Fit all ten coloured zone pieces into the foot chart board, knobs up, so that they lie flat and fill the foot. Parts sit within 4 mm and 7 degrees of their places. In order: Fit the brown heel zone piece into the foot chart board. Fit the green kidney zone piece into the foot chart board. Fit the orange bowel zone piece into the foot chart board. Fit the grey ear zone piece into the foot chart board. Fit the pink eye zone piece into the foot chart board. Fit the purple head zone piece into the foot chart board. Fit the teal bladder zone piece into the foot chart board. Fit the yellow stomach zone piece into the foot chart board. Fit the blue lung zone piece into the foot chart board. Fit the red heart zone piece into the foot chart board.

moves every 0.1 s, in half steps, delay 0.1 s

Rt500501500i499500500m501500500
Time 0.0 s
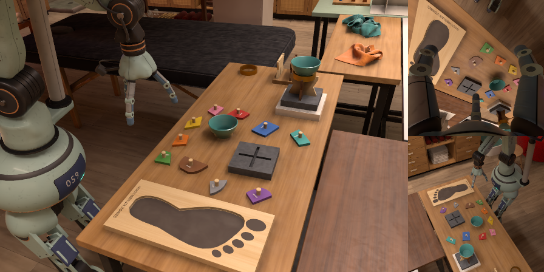C535 R449616459500600500531500595142t500418647i571541647m429541647e373513468

Rt500512500i490494500m510494500
R503504500
R508508501500502500500t500511499i491495499m509495499
R514514501500504500500t500507499i491495499m509495499
R519520505500504500500t500506500i490495500m510495500
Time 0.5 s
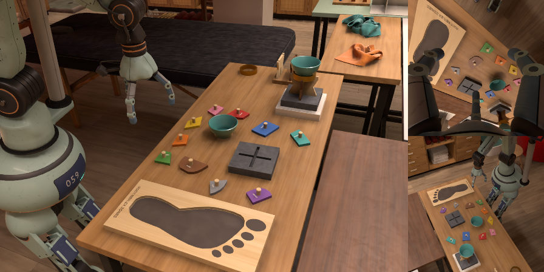C535 R450617459500600500532500595122t500431647i560534647m440534647e375514468

R525526505500506500500t500505500i490494500m510494500
R531528503500506500500t500506500i489494500m511494500
R531530503500506500500t500507500i490494500m510494500
R532532504500508500500t500508500i490494500m510494500
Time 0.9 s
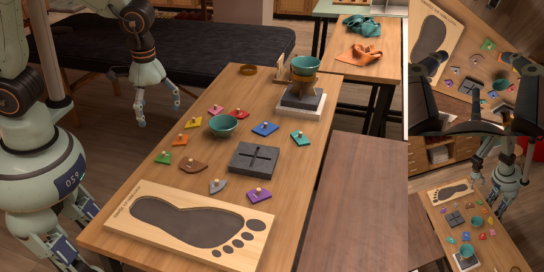C535 R456623460499600500536500593098t500439646i547528647m453528647e384516467

R532532504500508497500t500508500i490494500m510494500
R529532504500506497500t500508500i490494500m510494500
R532530504500506500500t500509500i490494500m510494500
R532530504500506500500t500510500i490494500m510494500
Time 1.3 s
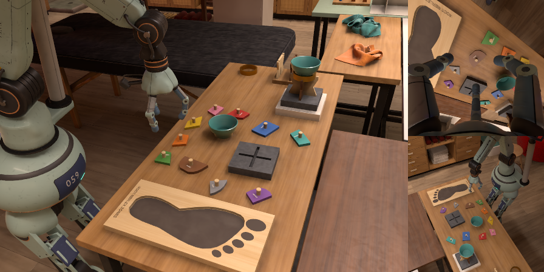C535 R463630461500600500541500591074t500448647i536521647m464521647e393519466

R531530503500506500500t500512500i490494500m510494500
R528532502500508500500t500512500i490494500m510494500
R527534504499508498500t500512500i496497500m504497500
R525536505500506497500t500512500i496498500m504497500
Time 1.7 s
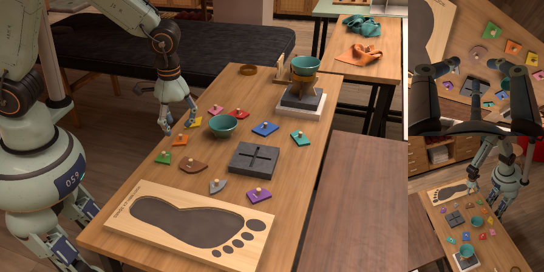C535 R470637462499600500546500589047t500462647i525514647m475514647e401523466

R523542502502506499500t500506500m501499500
R517544501500508500500t500507497i487493495m513493495
R513544503500508500500t500504500i499499500m501500500
R507544502499506498500t500509498i490494496m510494496
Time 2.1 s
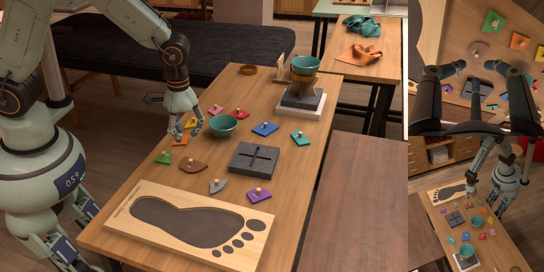C535 R474646462499600500550500586030t500473645i518510645m482510645e409527466

R506544500499506498500t500516495i484490491m517491491
R506544500500506500500t500501500i499500500m501500500
R504542499502508499500t500495503i509506504m491505504
R502536499t500491504
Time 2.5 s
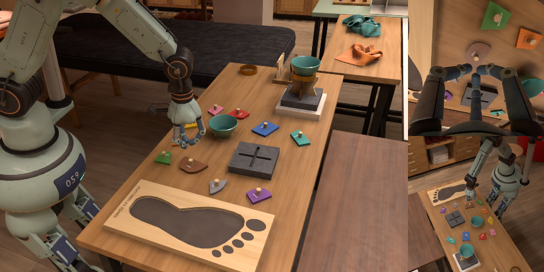C535 R475656463500600500555500584011t500482644i510506642m490506642e415531465

R500526500500504500500i509505503m491505503
R500518500
R500510500500502500500
R500506500
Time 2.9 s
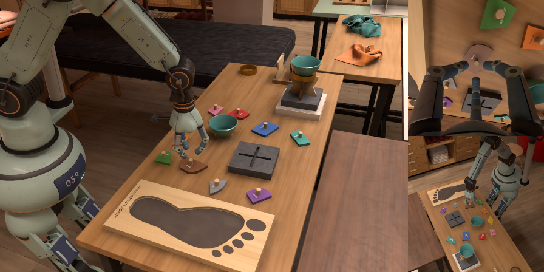C535 R476661462500600500557500582034t500475647i521512646m478512646e418534465

hold
hold
hold
R500502500
R500508500
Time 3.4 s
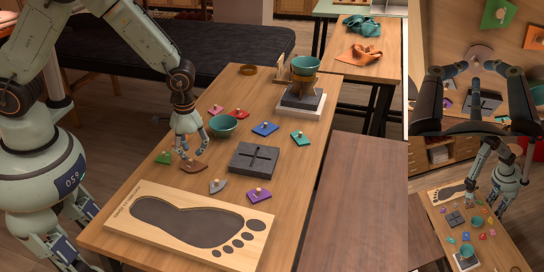C535 R476661463500600500557500582034t500475647i522513646m478513646e418534465

R498518501
R498528501
R500532500
R500530500
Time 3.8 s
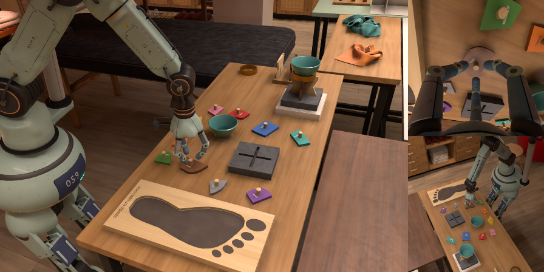C535 R475667463500600500557500582034t500475647i522513646m478513646e421536465

R501520502
R500512500
hold
R500502500
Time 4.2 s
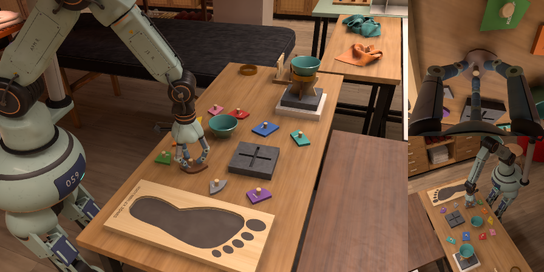C535 R475670463500600500557500582034t500475647i522513646m478513646e423538465

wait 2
Rt500505500i496498500m504498500
hold
Rt500505500i496498500m504498500
Rt500505500i496497500m504498500
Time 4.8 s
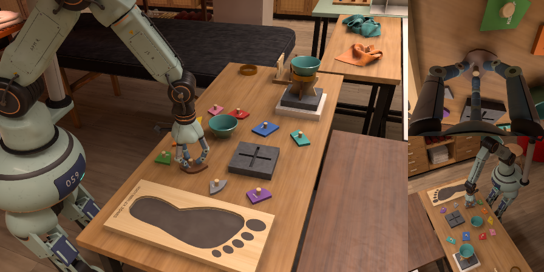C535 R475670463500600500557500582027t500479647i519511647m481511647e423538465

Rt500505500i496497500m504498500
Rt500505500i496497500m504498500
Rt500505500i496498500m504497500
Rt500505500i496498500m504497500
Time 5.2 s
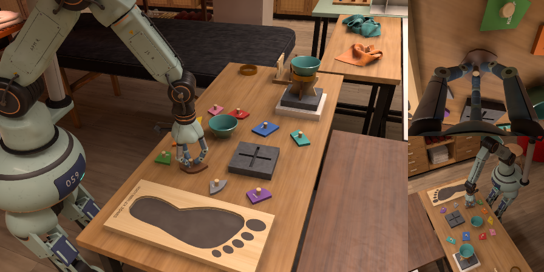C535 R475670463500600500557500582017t500485647i515508647m485509647e423538465

Rt500505500i496498500m504497500
Rt500505500i495498500m505497500
Rt500501499i499499499m502499499
Rt500506496i491495495m509495495
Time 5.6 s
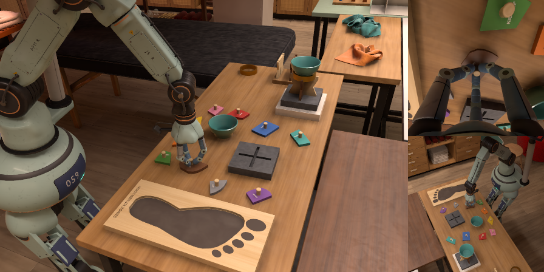C535 R475670463500600500557500582009t500489647i512507647m488507648e423538465

Rt500512492i484491489m516491489
Rt500516491i480489486m520489486
Rt500514492i481489487
hold
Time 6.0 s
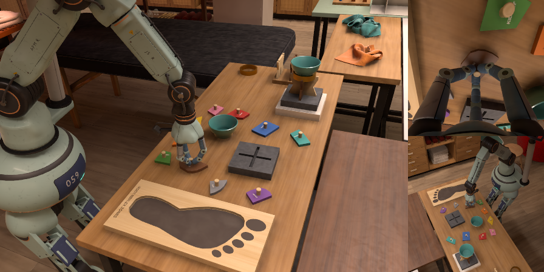C535 R476670463500600500557500582006t500491645i510506645m489506646e423538465

hold
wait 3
R500496500
R500490500
R500480500500502500500
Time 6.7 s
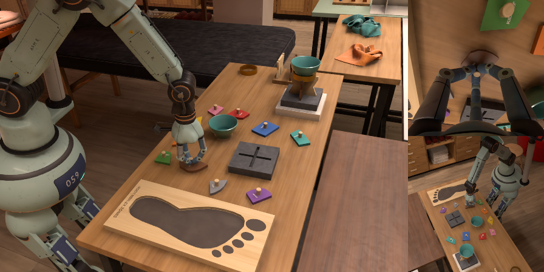C535 R476669463500600500557500582006t500491645i510506645m489506646e422538465

R497470500500504500500
R499458498500512500500
R499452496500522500500
R493452488500526500500
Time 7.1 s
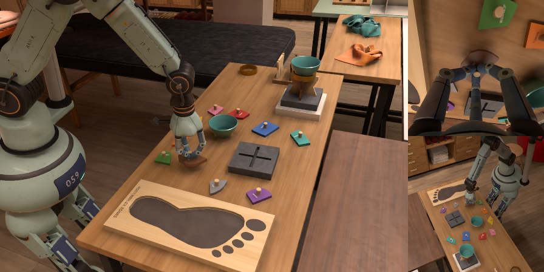C535 R475661462500600500565500576006t500491645i510506645m489506646e417533465

R485456479500528500500
R479466468500530500500
R475480461498528501500
R473490455498528501500
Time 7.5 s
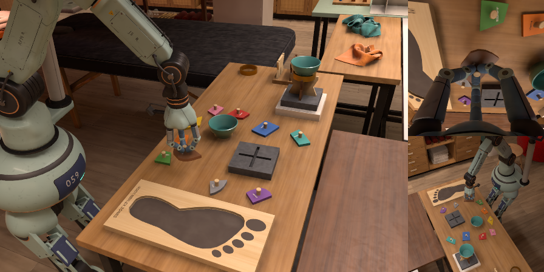C535 R471653456500600500579500561006t500491645i510506645m489506646e411528463

R471496454500530500500
R470500455500530500500
R470500455500528500500
R470500455500528500500
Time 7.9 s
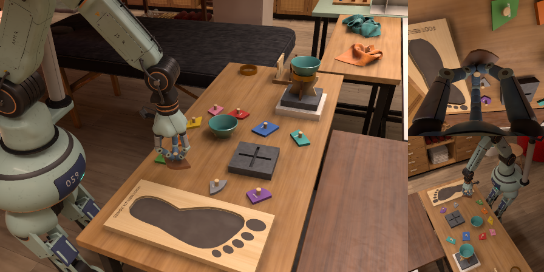C535 R465653446501600500591499542006t500491645i510506645m489506646e407526459

R470500455498528501500
R470498455498530501500
R471498454499530498500
R470498452499528498500
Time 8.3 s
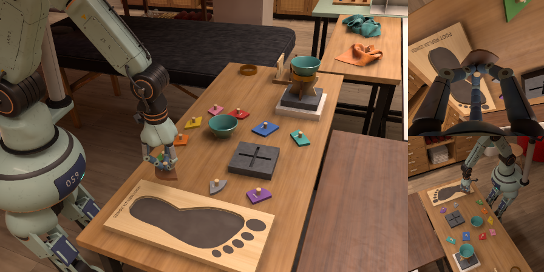C535 R458653436501600500598499521006t500491645i510506645m489506646e403525456

R470500452498528501500
R471502454498528501500
R470504455500528500500
R471508456500528500500
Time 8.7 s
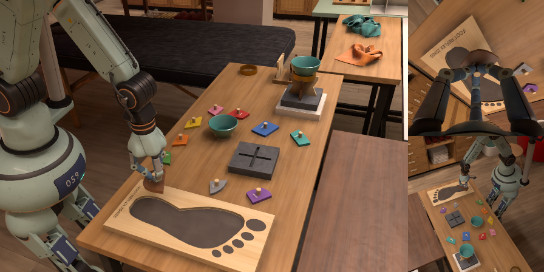C535 R452653426501600500600499500006t500491645i510506645m489506646e401525452

R474516459500530500500
R476528465497528500500
R481536471497526500500
R489536481500516500500
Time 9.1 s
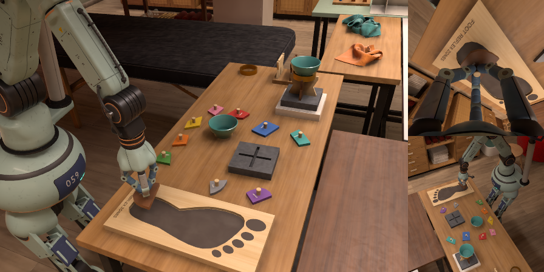C535 R447658418501600499598499479006t500491645i510506645m489506646e402527448

R494532490500506500500
R497524497
R498514501
R501506502
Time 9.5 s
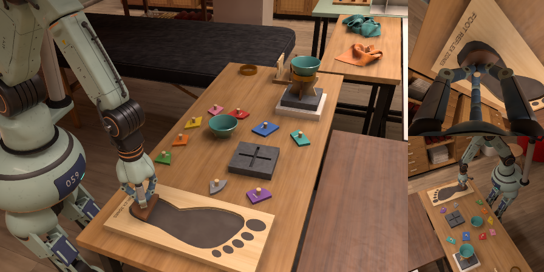C535 R446664416501600499597499476006t500491645i510506645m489506646e405529445

hold
hold
hold
R497502503500498500500
R495504504499496498500
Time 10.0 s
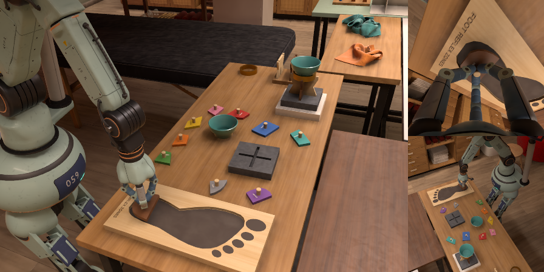C535 R446664417501600499597499477006t500491645i510506645m489506646e405529445

R497504503499496498500
R498504501
R498504501
hold
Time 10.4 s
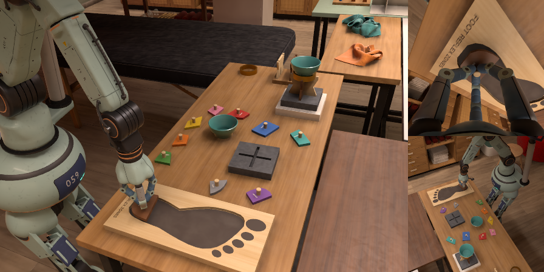C535 R445665417502600498598498478006t500491645i510506645m489506646e406529445

hold
hold
R500500500502498499500
R500502503
R500504503
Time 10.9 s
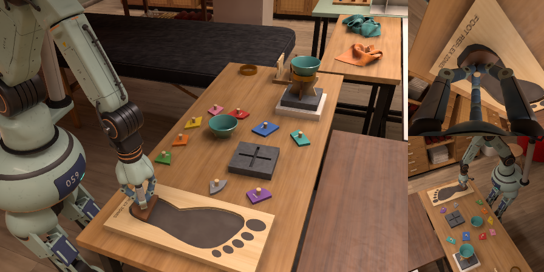C535 R445665417502600499598497479006t500491645i510506645m489506646e406529445

R498506501
R498506501500502500500
R497504503
R494504505500502500500
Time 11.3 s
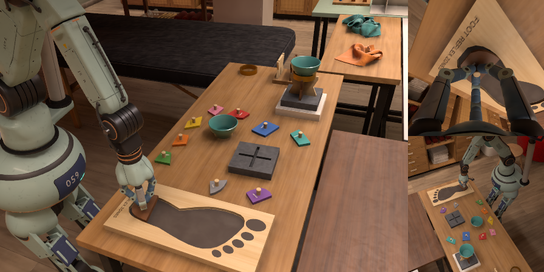C535 R445667418502600499598498478006t500491645i510506645m489505646e406530445

R494504505500504500500
R494502505500504500500t500513493i482490488m520491487
R493502504500504500500
hold
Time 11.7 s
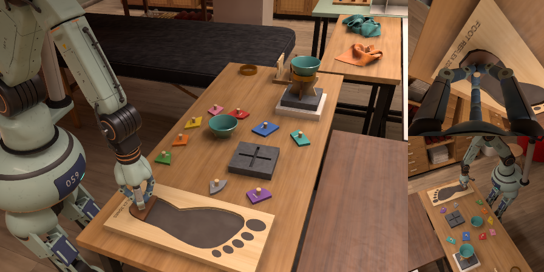C535 R443667419502600499597497475006t500491645i510506645m489505646e406530445

R498500501
hold
hold
R500500500500496503500
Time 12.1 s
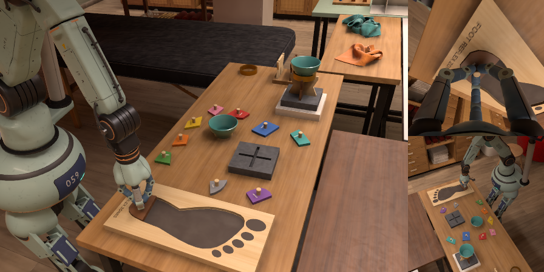C535 R443667419502600499597497475006t500491645i510506645m489506646e406529445

R500502500
R500502500500496503500
hold
hold
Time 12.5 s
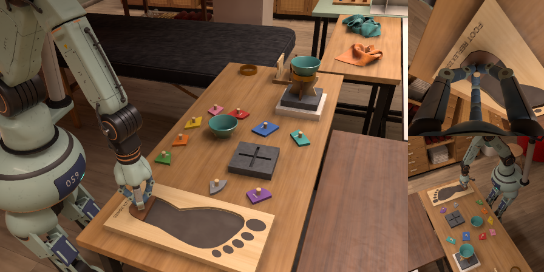C535 R443667419500600499598499478006t500491645i510506645m489506646e406530445

Rt500510495i486492492m516493491
Rt500503498i495497497m506498497
Rt500499500i501500500m499500500
Rt500497500i503502500m497502500
Rt500495500i504502500m496502500
Rt500489500i508505500m492505500
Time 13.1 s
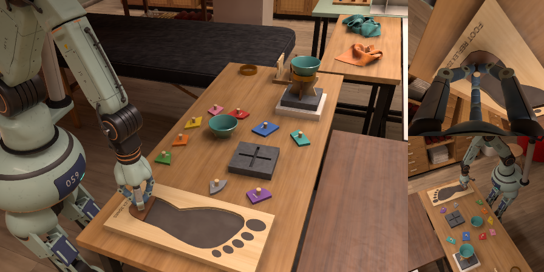C535 R443667419500600499598499478011t500488646i512507646m487507646e406530445

Ri506504500m494504500
Ri504503501
Rt500498501i502501501
R500494500
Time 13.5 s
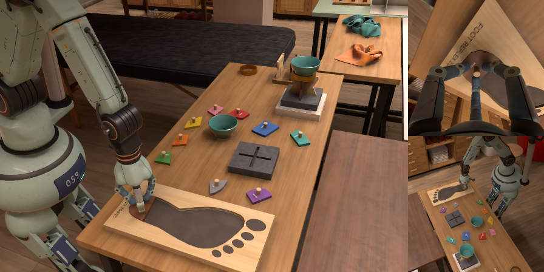C535 R443667419500600499598499478028t500478646i518511646m481511646e406530445

R500484497
R499472498
R500466500
R500474500
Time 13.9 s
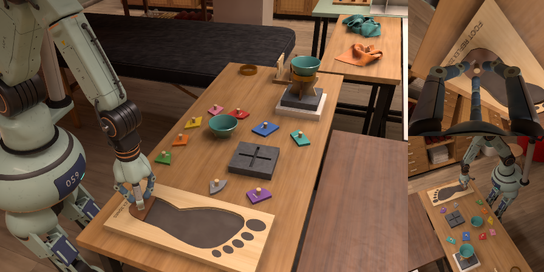C535 R443663419500600499598499478028t500478647i519511647m480511646e403527447

hold
hold
hold
R500496500
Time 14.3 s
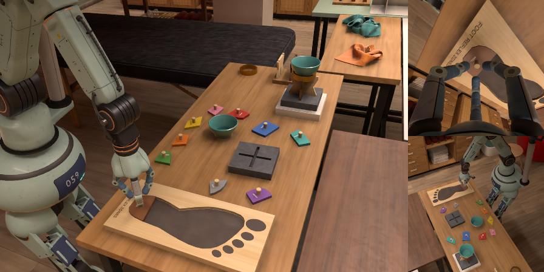C535 R443661419500600499598499478028t500478647i519511647m480511646e402527448

R500488500500498500500
R501476502500494500500
R501466504500492500500
R507460518500488500500
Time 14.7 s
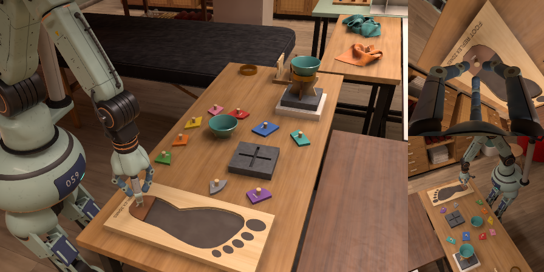C535 R443657419500600499598499481028t500478647i519511647m480511646e399524450

R510460536501484502500
R511470553501482502500
R513484565500482500500
R512494571500482500500
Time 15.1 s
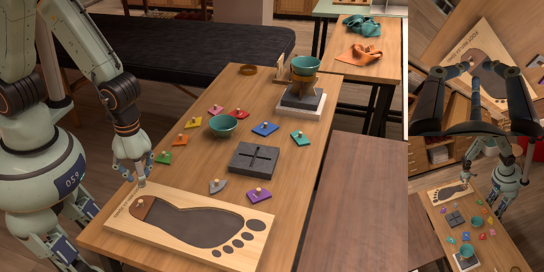C535 R445650428500600499600500492028t500478647i519511647m480511646e395521456

R511500569503482500500
R511502569503482500500
R512502571501482502500
R512500571500482500500
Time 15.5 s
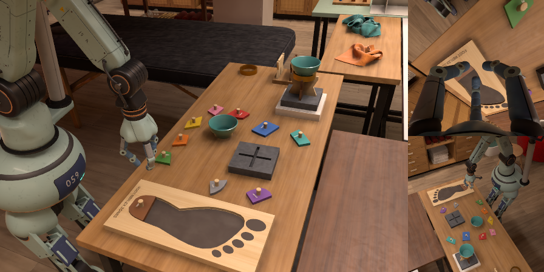C535 R448650443500600499600500506028t500478647i519511647m480511646e395520461

R514500569502480499500
R514500569503480500500
R513502568503482500500
R513508568503482500500
